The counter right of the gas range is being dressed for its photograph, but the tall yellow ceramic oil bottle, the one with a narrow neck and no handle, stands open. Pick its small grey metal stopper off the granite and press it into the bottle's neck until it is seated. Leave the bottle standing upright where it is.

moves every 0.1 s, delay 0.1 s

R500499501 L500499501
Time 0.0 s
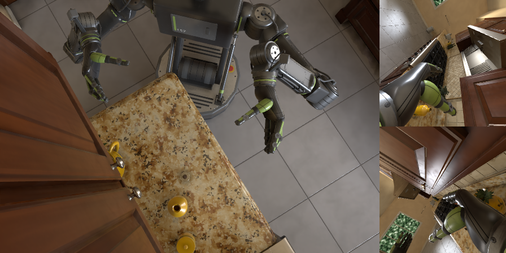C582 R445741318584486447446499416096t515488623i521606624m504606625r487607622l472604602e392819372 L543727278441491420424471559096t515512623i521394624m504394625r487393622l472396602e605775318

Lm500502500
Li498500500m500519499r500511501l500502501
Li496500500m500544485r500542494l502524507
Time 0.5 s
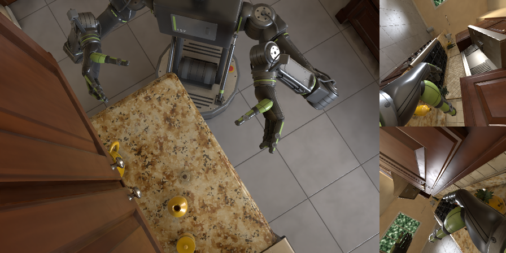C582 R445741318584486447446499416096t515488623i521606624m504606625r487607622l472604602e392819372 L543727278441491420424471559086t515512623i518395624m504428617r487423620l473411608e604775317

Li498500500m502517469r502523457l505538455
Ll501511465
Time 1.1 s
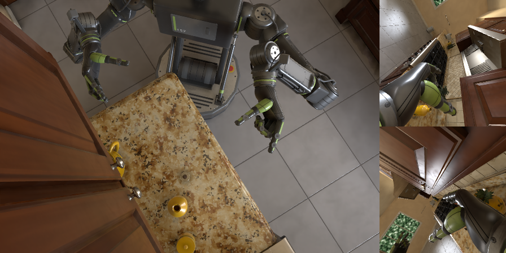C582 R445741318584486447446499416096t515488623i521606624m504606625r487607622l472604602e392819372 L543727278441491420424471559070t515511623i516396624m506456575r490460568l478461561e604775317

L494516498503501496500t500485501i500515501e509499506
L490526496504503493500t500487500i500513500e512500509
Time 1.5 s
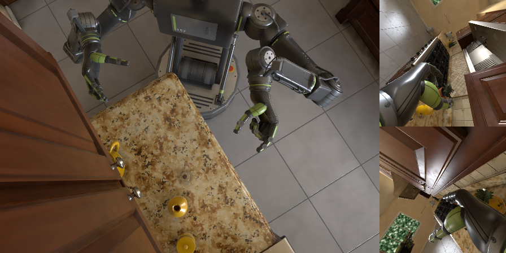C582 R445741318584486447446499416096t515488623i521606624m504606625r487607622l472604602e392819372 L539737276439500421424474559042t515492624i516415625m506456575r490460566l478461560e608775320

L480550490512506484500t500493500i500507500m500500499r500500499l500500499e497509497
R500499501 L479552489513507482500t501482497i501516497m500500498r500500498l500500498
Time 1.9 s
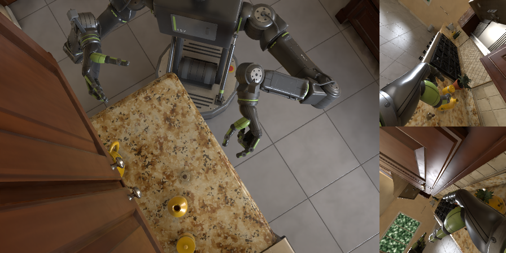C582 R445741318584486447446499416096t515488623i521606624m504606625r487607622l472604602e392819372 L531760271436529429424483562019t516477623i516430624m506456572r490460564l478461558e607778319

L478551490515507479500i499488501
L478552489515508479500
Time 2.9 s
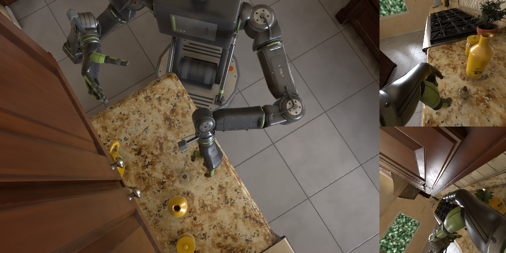C582 R445741318584486447446499416096t515488623i521606624m504606625r487607622l472604602e392819372 L508819259468591473435500576038t515490624i515417625m506456575r490460566l479461560e582787306

L491521494502501496500
L495513497
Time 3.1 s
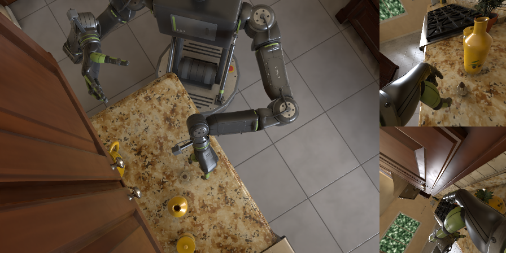C582 R445741318584486447446499416096t515488623i521606624m504606625r487607622l472604602e392819372 L505825257472593477437500577038t515490624i515417625m506456575r490460566l479461560e577789305

L499506499500500500500
hold
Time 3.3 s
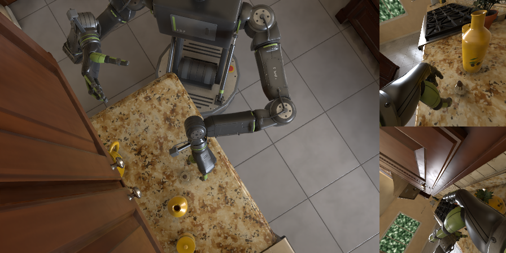C582 R445741318584486447446499416096t515488623i521606624m504606625r487607622l472604602e392819372 L504828257473593477437500577038t515490624i515417625m506456575r490460566l479461560e575791305

L501499501
hold
hold
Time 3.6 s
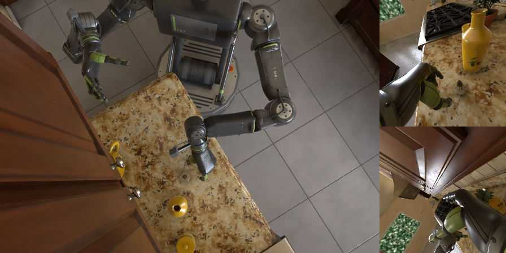C582 R445741318584486447446499416096t515488623i521606624m504606625r487607622l472604602e392819372 L504828257472593477437500577038t515490624i515417625m506456575r490460566l479461560e575791305

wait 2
L501498501
L501497501
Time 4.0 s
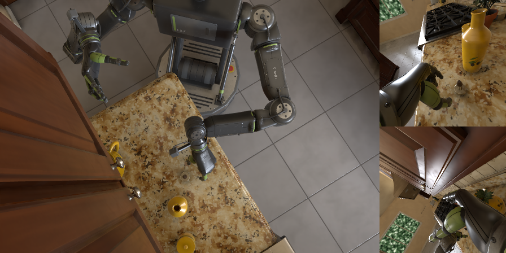C582 R445741318584486447446499416096t515488623i521606624m504606625r487607622l472604602e392819372 L504828257472593477437500577038t515490624i515417625m506456575r490460566l479461560e575791305

hold
hold
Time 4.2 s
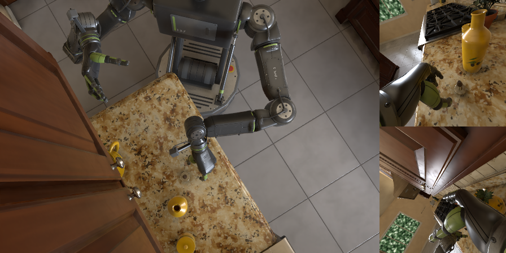C582 R445741318584486447446499416096t515488623i521606624m504606625r487607622l472604602e392819372 L504828257472593477437500577038t515490624i515417625m506456575r490460566l479461560e575791305

L501500501t500497500i500501500
L497502499t500494500i500504500m500500499l500500499
L492505497t501487499i501512499m500500497r500500498l500500498
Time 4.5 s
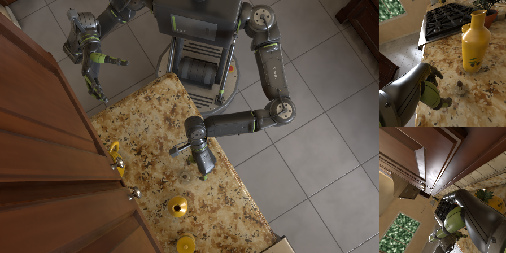C582 R445741318584486447446499416096t515488623i521606624m504606625r487607622l472604602e392819372 L504828257472593477437500577037t515489624i515418625m506456575r490460566l479461560e575791305

L486510494t500495500i500505500m500500499r500500499l501500500
L483514491t500502500i500499500m500500501r500500501
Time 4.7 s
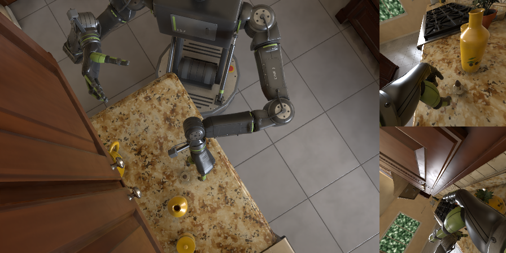C582 R445741318584486447446499416096t515488623i521606624m504606625r487607622l472604602e392819372 L502829256472593477437500577029t515483624i515422625m506456573r490460566l478461559e573791304

L485515492r500500501
L490513494
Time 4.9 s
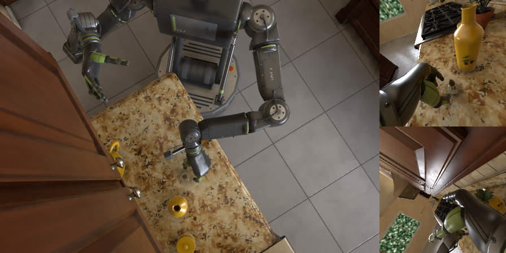C582 R445741318584486447446499416096t515488623i521606624m504606625r487607622l472604602e392819372 L499832254473593477437500577026t515482624i515424625m506456573r490460566l479461559e569793304

L495510497
L498506499
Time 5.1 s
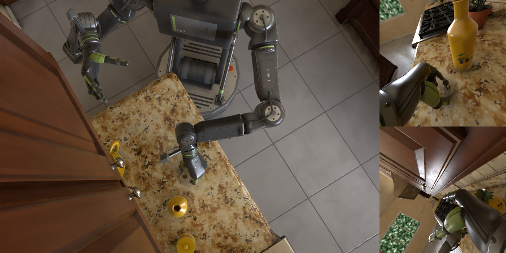C582 R444741318584486447446499416096t515488623i521606624m504606625r487607622l472604602e392819372 L496835252473593477437500577031t515485624i515422625m506456574r490460566l479461560e566794304

L500502500
hold
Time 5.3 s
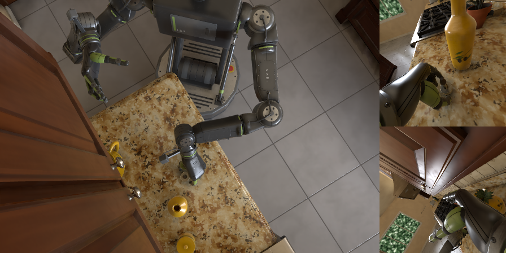C582 R445741318584486447446499416096t515488623i521606624m504606625r487607622l472604602e392819372 L495837252472593477437500577031t515485624i515422625m506456574r490460566l479461560e566795304

hold
L501500501
L501502501
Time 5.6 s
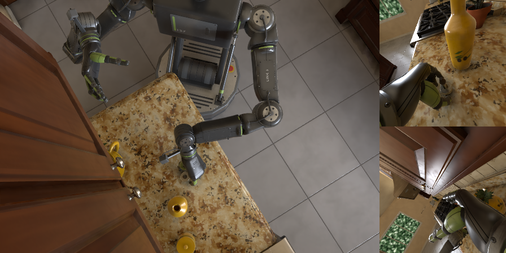C582 R445741318584486447446499416096t515488623i521606624m504606625r487607622l472604602e392819372 L495837252472593477437500577031t515485624i515422625m506456574r490460566l479461560e565795304

L501503501
L501503501
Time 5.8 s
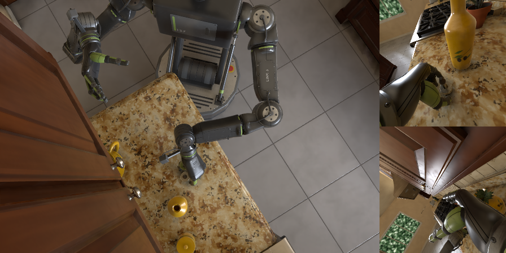C582 R445741318584486447446499416096t515488623i521606624m504606625r487607622l472604602e392819372 L495838252472593477437500577031t515485624i515422625m506456574r490460566l479461560e566795304

L501504501
L501499501
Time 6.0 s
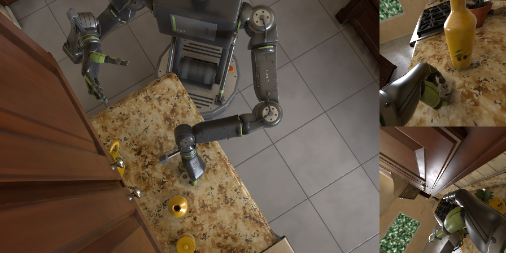C582 R445741318584486447446499416096t515488623i521606624m504606625r487607622l472604602e392819372 L495839252472593477437500577031t515485624i515422625m506456574r490460566l479461560e565796304

Lt500500501
hold
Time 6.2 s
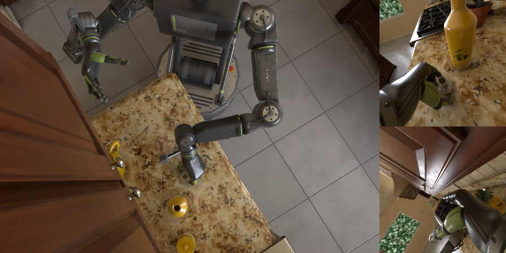C582 R445741318584486447446499416096t515488623i521606624m504606625r487607622l472604602e392819372 L495839252472593477437500577031t515485624i515422625m506456574r490460566l479461560e566796304

hold
hold
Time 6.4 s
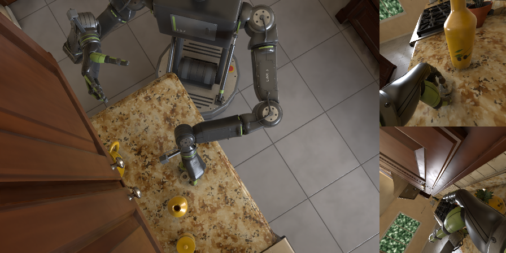C582 R445741318584486447446499416096t515488623i521606624m504606625r487607622l472604602e392819372 L495838252472593477437500577031t515485625i515422625m506456574r490460566l479461560e566795304

hold
Lt500499500i499501501
Lt500495500i500504501
Li500505500
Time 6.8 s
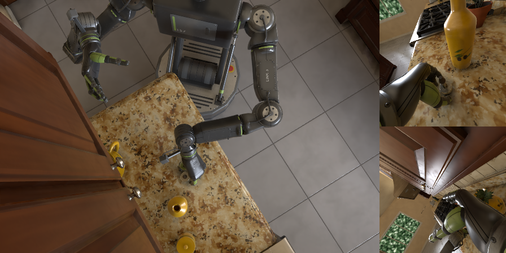C582 R445741318584486447446499416096t515488623i521606624m504606625r487607622l472604602e392819372 L495838252472593477437500577031t515485625i515422626m506456574r490460566l479461560e566795304

Lt500495500i500507500
Lt500495500i500507500
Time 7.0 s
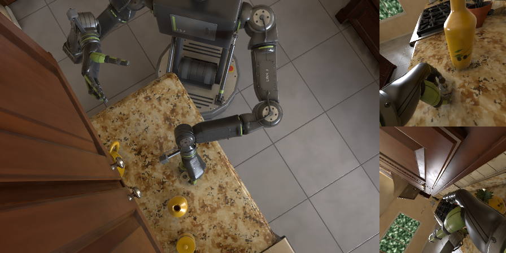C582 R445741318584486447446499416096t515488623i521606624m504606625r487607622l472604602e392819372 L495838252472593477437500577027t515482625i515425626m506456574r490460566l479461560e566795304

Lt500495500i500506500
Lt500495499i500507499
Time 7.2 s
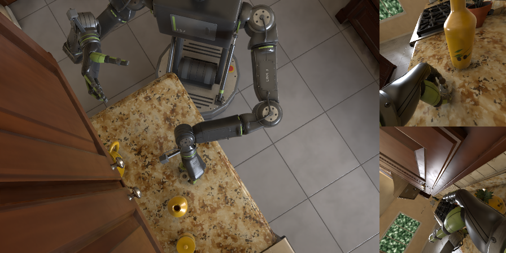C582 R444741318584486447446499416096t515488623i521606624m504606625r487607622l472604602e392819372 L495838252472593477437500577023t515481625i515429626m506456574r490460566l479461560e566795304

Lt500494499i500504499
Li500505499l500500499
Lt500491498i501508498m500500497r500500497l500500498
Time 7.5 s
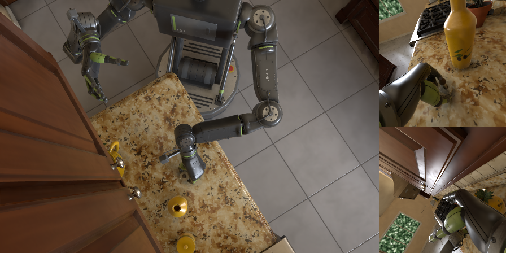C582 R444741318584486447446499416096t515488623i521606624m504606625r487607622l472604602e392819372 L495838252472593477437500577021t516480625i515431626m506456574r490460566l479461560e566795304

Ll500500497
Lt500493499m500500497r500500497
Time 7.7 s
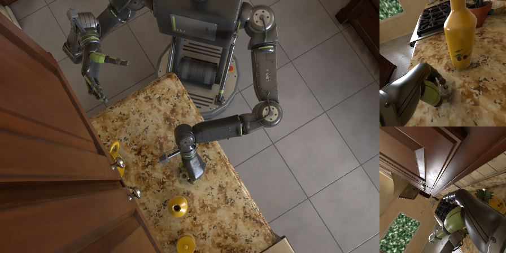C582 R444741318584486447446499416096t515488623i521606624m504606625r487607622l472604602e392819372 L495838252472593477437500577020t516479625i515432625m506456574r490460565l479461559e566795304

Lt499495499i500505499m500500497r500500497l501500497
Lm500500497l500499498
